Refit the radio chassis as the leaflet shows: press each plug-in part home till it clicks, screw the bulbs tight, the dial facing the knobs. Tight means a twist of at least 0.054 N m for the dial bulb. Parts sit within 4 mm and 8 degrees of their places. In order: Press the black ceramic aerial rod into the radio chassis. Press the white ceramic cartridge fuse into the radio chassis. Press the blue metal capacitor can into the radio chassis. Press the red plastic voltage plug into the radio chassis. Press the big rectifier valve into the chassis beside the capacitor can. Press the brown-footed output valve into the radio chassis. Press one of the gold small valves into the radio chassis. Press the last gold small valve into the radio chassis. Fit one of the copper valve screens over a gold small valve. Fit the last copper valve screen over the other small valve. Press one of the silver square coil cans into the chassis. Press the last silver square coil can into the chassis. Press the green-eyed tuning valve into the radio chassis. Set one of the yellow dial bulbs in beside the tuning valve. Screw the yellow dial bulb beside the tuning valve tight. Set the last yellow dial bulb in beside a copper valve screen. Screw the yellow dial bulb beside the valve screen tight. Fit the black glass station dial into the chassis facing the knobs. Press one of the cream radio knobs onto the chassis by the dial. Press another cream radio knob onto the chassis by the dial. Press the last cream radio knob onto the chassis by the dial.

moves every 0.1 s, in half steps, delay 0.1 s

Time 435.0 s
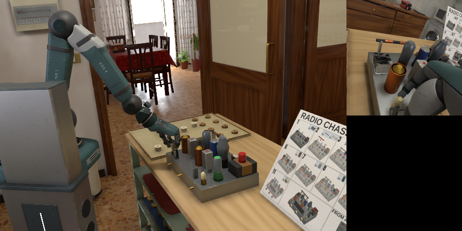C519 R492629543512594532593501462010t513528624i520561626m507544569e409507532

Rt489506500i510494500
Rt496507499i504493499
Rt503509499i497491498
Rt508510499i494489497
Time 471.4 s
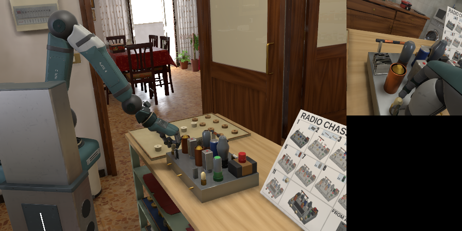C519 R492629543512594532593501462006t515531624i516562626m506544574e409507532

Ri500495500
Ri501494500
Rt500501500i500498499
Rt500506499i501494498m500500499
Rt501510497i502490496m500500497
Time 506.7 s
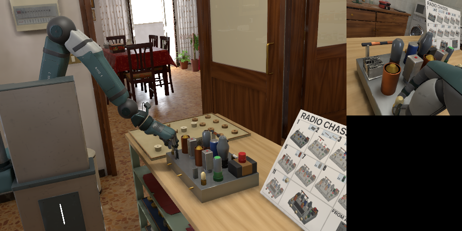C519 R492630543526589537582500443002t513533624i516557625m506545563e404511540

R498502500502504498500
R498502500502504498500
R498502500502504498500
R498502500503504496500
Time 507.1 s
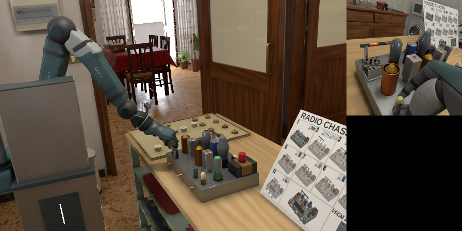C519 R492630543528588539581500441002t513533624i516557625m506545563e404511540

R498502500505504497500t507524491i504476489
R498502500504504499500
R498502500502504498500
R498500500503504496500t507523491i503474487
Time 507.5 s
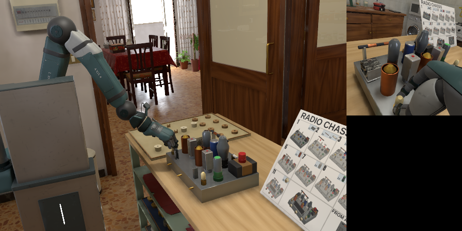C519 R491630543530586540579500439002t513534623i518557626m506545563e405512540

R498500498505506495500
R498502498507508493500
R498500500507506495500t508523491i504475488
R500500500
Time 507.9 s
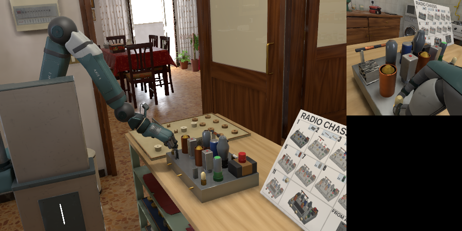C519 R491630543535583542577500436002t513534623i516557626m506545563e405512539

hold
hold
hold
hold
hold
hold
hold
hold
hold
hold
Rt510523490i505476489
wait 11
Rt506517494i503483493
Rt502505499i501495499
Rt500499500i500501500
Rt500497500i499503500
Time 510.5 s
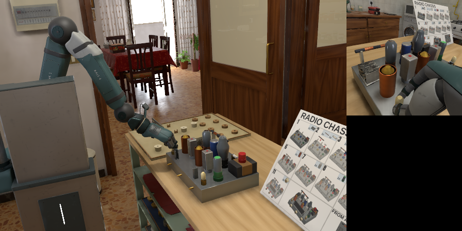C519 R491630543536583542577500436004t514533624i516558626m506545563e405512539

Rt500495500i499506499m500500501
Rt501493500i499509499m500500502
Rt501496501i499507500m500499507
Rt501499501i500503500m500499505
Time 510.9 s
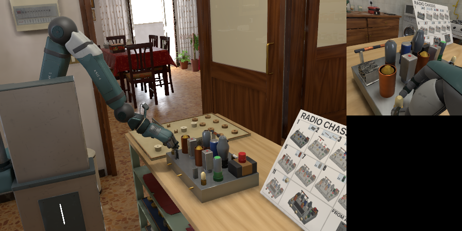C519 R491630543536583542576500436014t514526624i515567625m506544565e405512539

Rm500498505
Rm500498504
Ri500499500
Rm500500502
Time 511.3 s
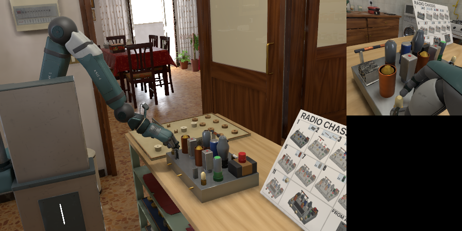C519 R491630543536583542576500436012t515527625i515567625m507542572e405512539

Rm500501502
R500498500
R500486500
R500470500m500501501
R498454500
R498442502498498500500m500501501
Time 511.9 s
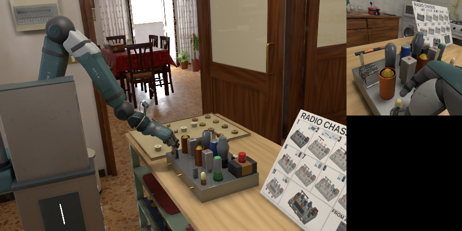C519 R491626543536583542576500436013t515527625i515566625m507543573e399510540

R500434510496494501500
R503436521493488503500
R503458531487480504500
R504482539485474506500
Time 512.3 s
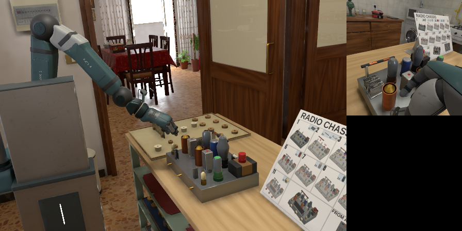C519 R491613545532585541580498441013t515527625i515566625m507543574e387507541

R506494541483474507500
R504498541483474505500
R504498541483474505500
R503500543483472505500
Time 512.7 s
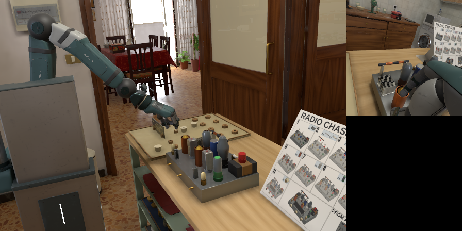C519 R492612553521591535591495458013t515527625i515566625m507543574e388507542

R505500543483472503500
R503500543485474504500
R501500543485474504500
R502502541485474504500
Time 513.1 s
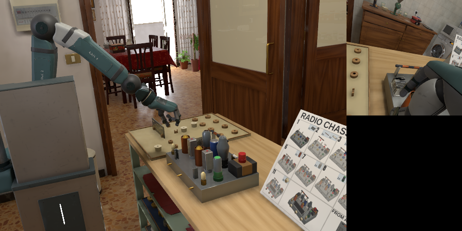C519 R492612561511596526597495478013t515527625i515566625m507543574e390508543

R502500541485472504500
R501498543486472502500
R499498542486472502500
R497498542486472502500
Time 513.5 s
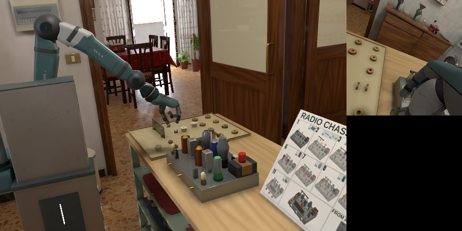C519 R492612569505599516600495499013t515527625i515566625m507543574e393508545

R501498543486472502500
R502498541486474502500
R500500536488476502500
R499500530490480502500
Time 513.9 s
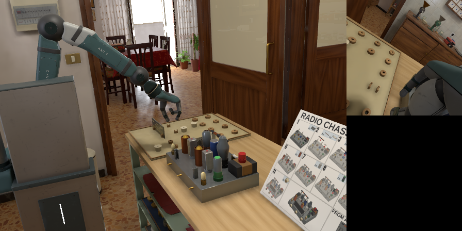C519 R492612577501600505598498519013t515527625i515566625m507543574e395509547

R498498524492484501500
R499498518496490499500
R498500510498496500500
hold
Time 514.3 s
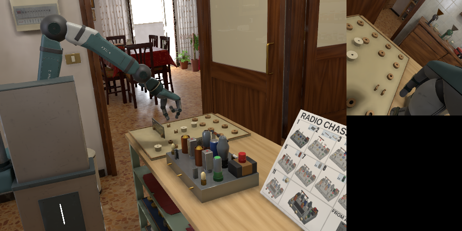C519 R492612581501600500596499529013t515527625i515566625m507543574e396509548

hold
R500500502500500500500
B502500506
B507500521
B513500538
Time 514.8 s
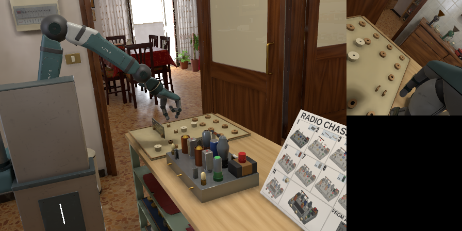C519 R491612583500600500595500531013t515527625i515566625m507543574e395509549

R497500504 B516501548
B515501546
B511500533
B506500513
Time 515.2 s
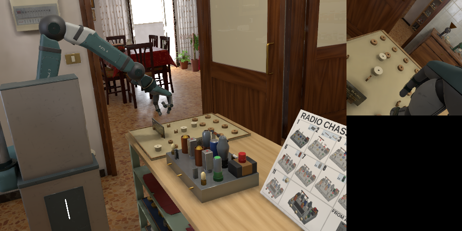C519 R480612604500600500590500543013t515527625i515566625m507543574e390509557

R503500497 B511500499
B525500491
B540500488
R496500507 B549499485
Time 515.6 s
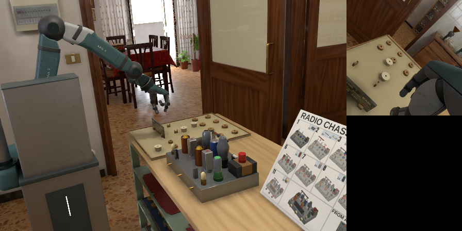C519 R478612610500600500590500543013t515527625i515566625m507543574e386509565

B553499483
B551499485
B542500489
B528500493
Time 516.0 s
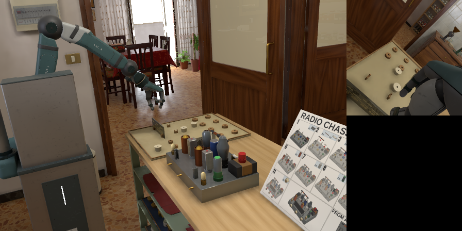C519 R471612625500600500592500539013t515527625i515566625m507543574e379509584

B512500496
hold
hold
hold
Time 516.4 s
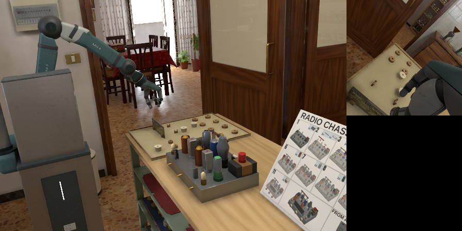C519 R470612628500600500593500538013t515527625i515566625m507543574e378509587

hold
hold
hold
Rt500499500i500502500m500500501
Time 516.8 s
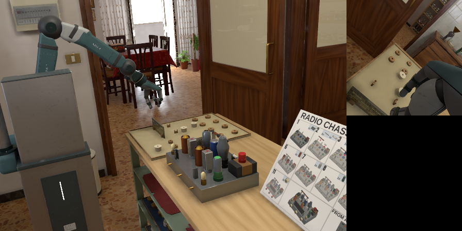C519 R470612629500600500593500538013t515527625i515566625m507543574e378509587

Rt500491502i500512502m499501512
Rt500477502i501524502m498510532
Rt500467499i504532499m497538546
Rt501470496i502523497m497559536
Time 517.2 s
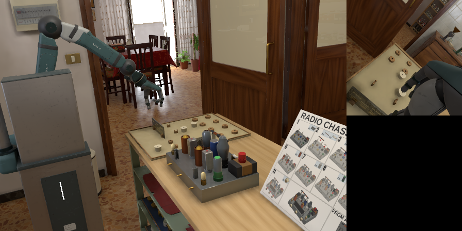C519 R470612629500600500593500538051t514506627i516590627m505554608e378509587

Ri505515497m500551517
Rm501525502
Rm501510499
Rt500499500m500504500
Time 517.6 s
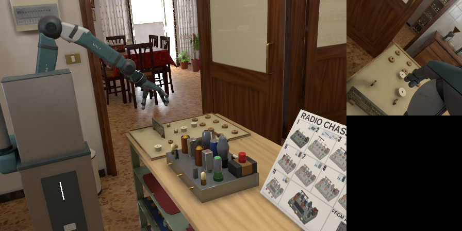C519 R470612629500600500593500538096t515488623i521606624m504603625e378509587

hold
hold
hold
R500508500t500517502i500489501m500488500
R501516502i500488501
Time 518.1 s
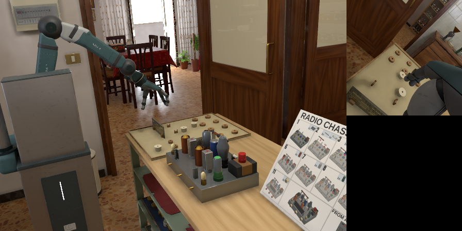C519 R470612629500600500593500538096t515488623i521605625m504606625e378509587

R503524503t500514501i500487500m500488500
R503532503t500510500i500489500m500488500
R503540505t500510500i500488500m500488500
R505546505t500511500i500488500m500488500
